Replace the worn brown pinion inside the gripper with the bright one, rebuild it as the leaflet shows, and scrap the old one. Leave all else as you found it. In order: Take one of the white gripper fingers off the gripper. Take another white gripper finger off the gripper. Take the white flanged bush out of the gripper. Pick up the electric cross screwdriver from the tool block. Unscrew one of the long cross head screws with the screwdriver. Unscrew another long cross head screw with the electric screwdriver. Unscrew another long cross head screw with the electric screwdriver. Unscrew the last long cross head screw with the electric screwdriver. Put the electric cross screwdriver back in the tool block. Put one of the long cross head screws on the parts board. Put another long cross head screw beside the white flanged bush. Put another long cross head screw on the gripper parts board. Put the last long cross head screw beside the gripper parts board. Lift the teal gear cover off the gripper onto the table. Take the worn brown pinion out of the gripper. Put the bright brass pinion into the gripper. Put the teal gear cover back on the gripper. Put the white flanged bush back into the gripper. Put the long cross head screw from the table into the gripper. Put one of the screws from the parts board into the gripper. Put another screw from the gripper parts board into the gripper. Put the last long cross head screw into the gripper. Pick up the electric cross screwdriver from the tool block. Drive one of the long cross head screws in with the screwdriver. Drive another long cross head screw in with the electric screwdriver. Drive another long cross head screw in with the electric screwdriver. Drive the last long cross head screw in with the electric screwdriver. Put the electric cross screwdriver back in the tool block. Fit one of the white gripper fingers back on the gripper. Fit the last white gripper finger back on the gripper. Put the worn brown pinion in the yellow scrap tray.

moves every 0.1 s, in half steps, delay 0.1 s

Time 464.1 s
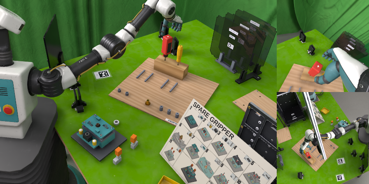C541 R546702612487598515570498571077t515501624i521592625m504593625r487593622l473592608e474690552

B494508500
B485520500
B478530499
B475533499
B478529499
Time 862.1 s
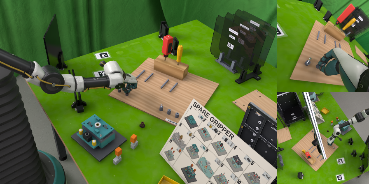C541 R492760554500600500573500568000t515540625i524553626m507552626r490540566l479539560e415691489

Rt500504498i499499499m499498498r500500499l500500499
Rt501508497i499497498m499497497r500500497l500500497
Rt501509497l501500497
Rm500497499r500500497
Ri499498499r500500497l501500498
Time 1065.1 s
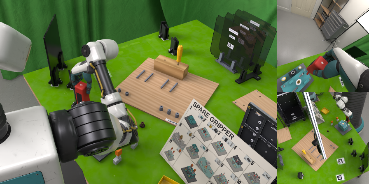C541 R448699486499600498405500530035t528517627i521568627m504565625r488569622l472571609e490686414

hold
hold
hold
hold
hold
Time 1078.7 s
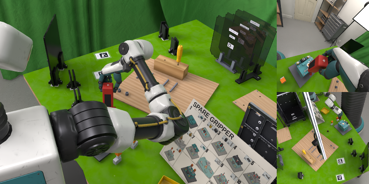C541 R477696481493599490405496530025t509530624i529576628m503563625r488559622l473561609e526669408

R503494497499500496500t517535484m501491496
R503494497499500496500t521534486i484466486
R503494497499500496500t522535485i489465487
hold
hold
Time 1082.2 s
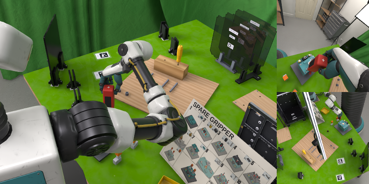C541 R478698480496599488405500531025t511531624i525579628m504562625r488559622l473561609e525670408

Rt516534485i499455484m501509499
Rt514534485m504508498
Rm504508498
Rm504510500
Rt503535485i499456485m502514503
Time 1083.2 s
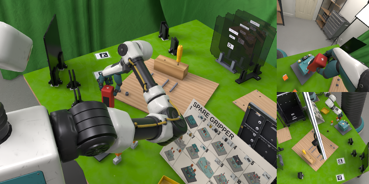C541 R478698480496599488405500531037t522529625i522579627m504583626r488559622l473561609e525670408

hold
R499492496t502534485
R499490496
R501488498
R502486499502500499500
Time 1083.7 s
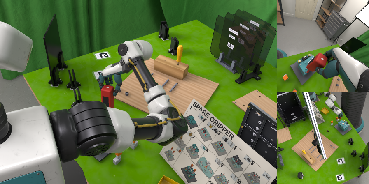C541 R478698480496599488405500531036t524529625i522579627m503581626r488559622l473561609e526670407

R503488497
R503492495504498499500
R505496494504498499500
R505494494504498499500
R505494496504498499500
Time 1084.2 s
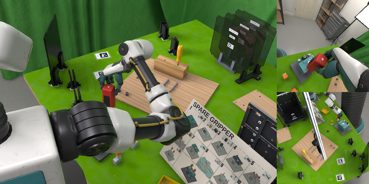C541 R479697480497600491405500530036t524529625i522579627m503581626r488559622l473561609e528668407

R503494497
R501496496
hold
hold
hold
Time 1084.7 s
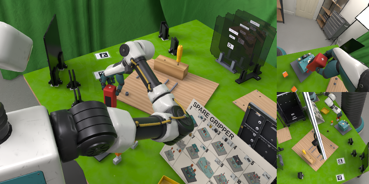C541 R480697480498600492404500529036t524529625i522579627m503581626r488559622l473561609e530667406

hold
R500494500
R501496502
hold
R498496501
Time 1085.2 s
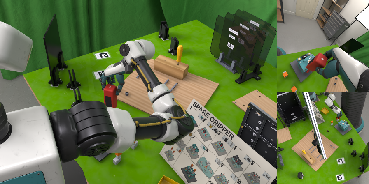C541 R480697480498600493404500529036t524529625i522579627m503581626r488559622l473561609e529667406

hold
R498496501
R498496501
R498494501
hold
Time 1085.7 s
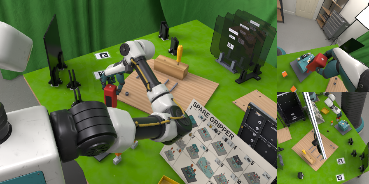C541 R480697481498600492404500529036t524529625i522579627m503581626r488559622l473561609e528668407

hold
hold
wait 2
R498494499
R495494497
hold
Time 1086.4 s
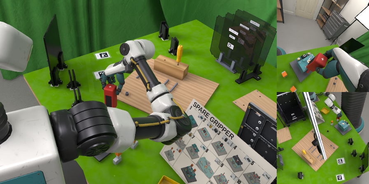C541 R480697481498600492404500529036t524529625i522579627m503581626r488559622l473561609e528668407

hold
hold
hold
R499496496
hold
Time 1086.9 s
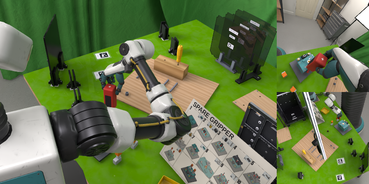C541 R480697481498600492404500529036t524529625i522579627m503581626r488559622l473561609e528668407

R499498498
hold
R497496497
R497496497
hold
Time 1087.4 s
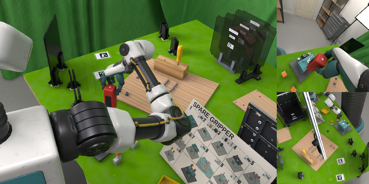C541 R480697481498600492404500529036t524529625i522579627m503581626r488559622l473561609e528668407

hold
R499498496
hold
R498494499
R498494499
hold
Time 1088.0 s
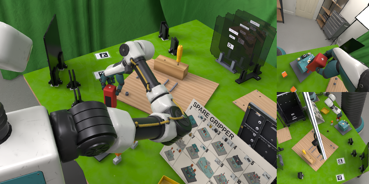C541 R480697481498600492404500529036t524529625i522579627m503581626r488559622l473561609e528668407

hold
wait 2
R499496496
hold
R499498496
R499498496
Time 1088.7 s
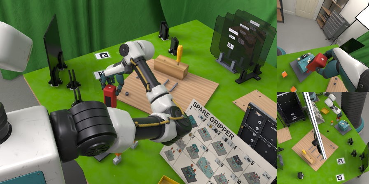C541 R480698481498600492404500529036t524529625i522579627m503581626r488559622l473561609e528668406

R499498496
hold
R498498499
R498500499
hold
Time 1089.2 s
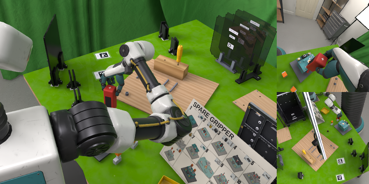C541 R480698481498600493404500529036t524529625i522579627m503581626r488559622l473561609e528668406

R499498496
hold
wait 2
Rt499490500i500499500m501503500
Rt498480499i500507500
Rt499483498i500511500
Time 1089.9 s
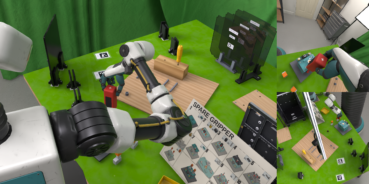C541 R480698480498600492404500529041t524524625i522578627m504582626r488559622l473561609e528668406

Rt499489498i500511499
R498500499502500499500t499501500i499501499
Rt498507502i499498499
Rt499509502i499496499
Rt499515501
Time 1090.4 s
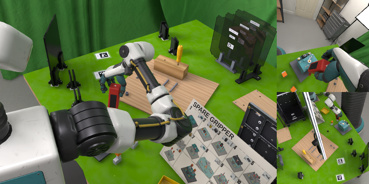C541 R480699481498600493404500529056t521514624i521586626m504584626r488559622l473561609e528668406

Rt499518500
Rt499517498
Rt499510498
Rt498500497
Rt498491497m500498499
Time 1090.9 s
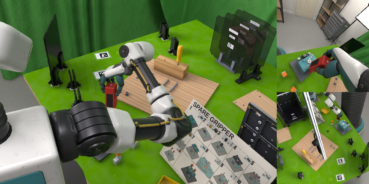C541 R480699481498600493404500529041t522529625i521584626m504585626r487561622l473561609e528668406

Rt494485500i501499501m499497499r500501500
Rt494476500i500499500r500501500
Rt497485501m500499500
Rt500494501m501501501
Rt501502501
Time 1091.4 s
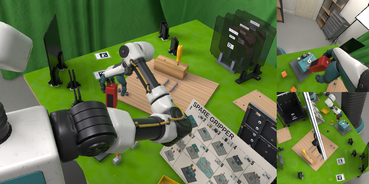C541 R480699481498600493404500529062t516507624i521583626m504584625r488561622l473561609e528668406

hold
hold
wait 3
R499496496
R498498494
hold
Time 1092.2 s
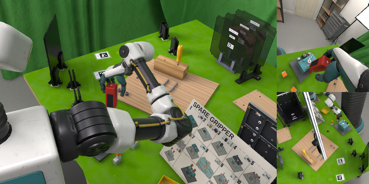C541 R480699480498600493404500529060t516509625i521583626m504585626r488561622l473561609e529668406

R496500493
R496500493502502499500
R496500493
R496500493
R495500491
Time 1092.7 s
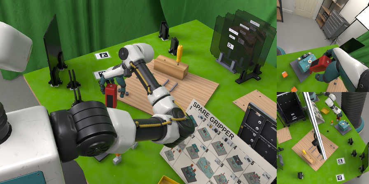C541 R480699479498600494405500530060t516509625i521583626m504585626r488561622l473561609e530668404

R495500491
R496500493502500499500
R496500493
R496500493
R494500494
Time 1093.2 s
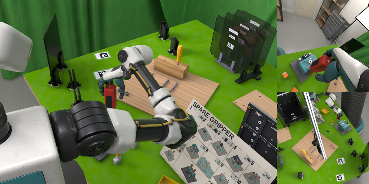C541 R479700478498600495405500530060t516509625i521583626m504585626r488561622l473561609e532667403

R494500494501500498500
R494500494
R496500495
hold
hold
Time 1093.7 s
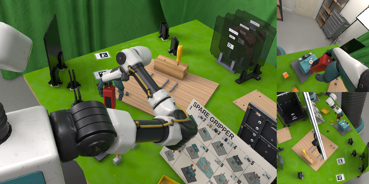C541 R478701477499600495405501530060t516509625i521583626m504585626r488561622l473561609e532668402

hold
Rt499518500i500488500m500488500
Rt499519500
Rm499488500
Rt499511499i500496499m500488499
Rt499517497i500494499m499488499
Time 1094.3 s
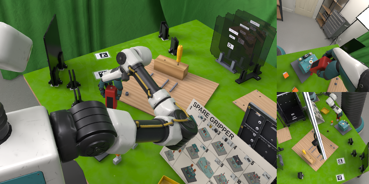C541 R478701477499600495405501530039t515521625i521574626m504575627r488561622l473561609e532667402

Rt500524495m500487498
Rt500529492m500486496
Rt500532491
Rt500533490
Rt500534489i500493499m501485496r500499500
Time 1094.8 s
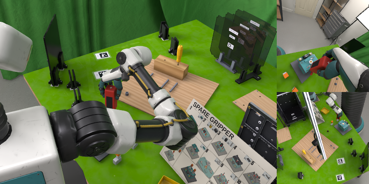C541 R478701477499600495405500530037t515524626i521576626m503576628r487562622l473561609e532667402

hold
hold
Rt501515496m501490496r500504499l500508500
Rt502526492i500484497m501486496
Rt503534487i499480495m501484494
Ri499481496m501485495
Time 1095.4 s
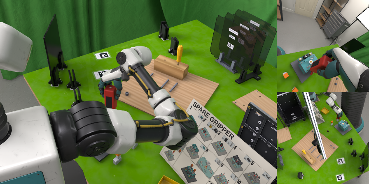C541 R478701477499600495405501530037t516526626i521577626m503578627r487565622l472567609e532667402

R497498497
R496498495502500501500m501485496
R496496493
R498496492504500499500
R498496492504500499500
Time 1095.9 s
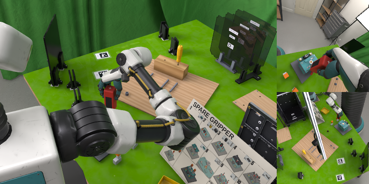C541 R478701476499600496405500530036t516526625i521577626m504578627r487566622l472568609e533667401

R495496491504500501500
R496498493504500501500
R498498492504500499500
R498498492504500499500
R498498492504500501500
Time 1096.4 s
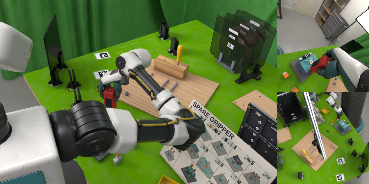C541 R478701474500600500405500530036t516526625i521577626m504578627r487566622l472568609e537664399

R498498494
R496498495502500499500
hold
hold
hold
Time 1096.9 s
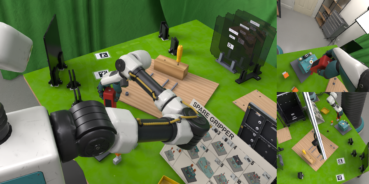C541 R478701473500600502405499530036t516526625i521577626m504578627r487566622l472569609e539661398

hold
hold
R496498501
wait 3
R498502499
R498506501
R498508501t502536486i500480496
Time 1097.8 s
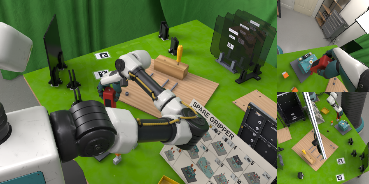C541 R478701473500600502405499530036t516526625i521577626m504578627r487566622l472569609e538662398

R498510501t503539483i500478494m500483495
R499510498500500500500t504542481i500476494m500482495
Rt504544479i499475493m500481495
R500510500m501481495
R498512501
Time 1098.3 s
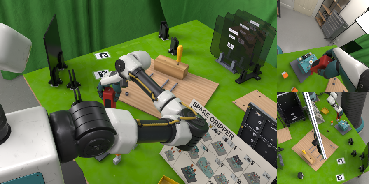C541 R478701473500600503405499530036t515527625i522577626m503578627r487566622l472569609e538662398

hold
hold
hold
hold
hold
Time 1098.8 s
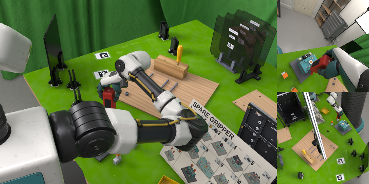C541 R478701473500600503405499530036t515528625i521578626m503579627r487567622l472569609e538662398

hold
R498512501
hold
hold
hold
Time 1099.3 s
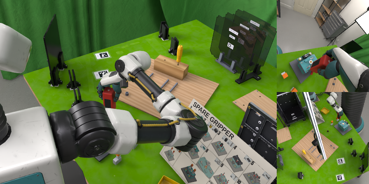C541 R478701474500600503405499530036t515528625i521578626m503579627r487567622l472569609e538663398

hold
R499510498
hold
hold
R498510501
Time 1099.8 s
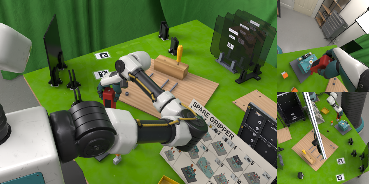C541 R478702473500600503405499530036t515528625i521578626m503579627r487567622l472569609e538663398

hold
R500510500
hold
Rt505542480i499473493r501499499
R498510499
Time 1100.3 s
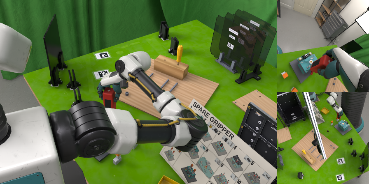C541 R478702474500600503405499530036t515528625i521578626m503579627r487567622l472569609e538663398

hold
hold
R500510500t510543480i499476494m500479494r500499500
Rt508540483i499478495m500481495
R501504502t513543480i498477494m500478494
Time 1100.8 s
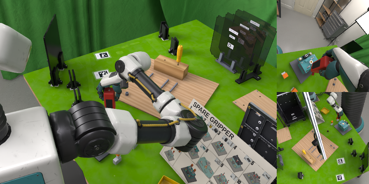C541 R478702473499600503404499529036t506527624i522575625m505580627r487569622l472569609e538663398

R502494499
R500482500t510543480m500479494
R498470499
R495458497
R498458494
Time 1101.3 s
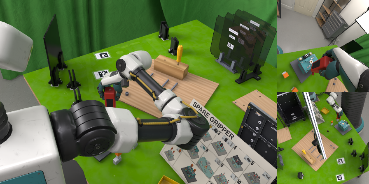C541 R478700474499600502404499529036t508527624i521576626m505580627r487568622l472569609e539661398

R498466494t508543480r501500500
hold
R498490499
Rt507543480
hold
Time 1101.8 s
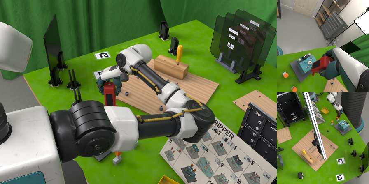C541 R478694473500600502405499530036t508527624i521576626m504580627r488568622l472569609e542654399

hold
R498496507500506500500
R501498518500512500500
R506498532500520500500t507542481r500499500
R508498541500528500500
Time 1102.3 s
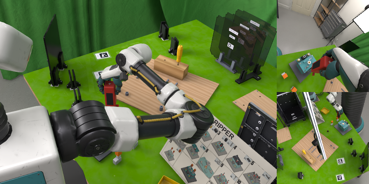C541 R478694475500600502406499534036t506527624i521575626m505580627r487568622l472569609e541657399

R510498545501532502500
R512498545501532502500
R511496543500532500500
R512496545500532500500
R512496545500532500500
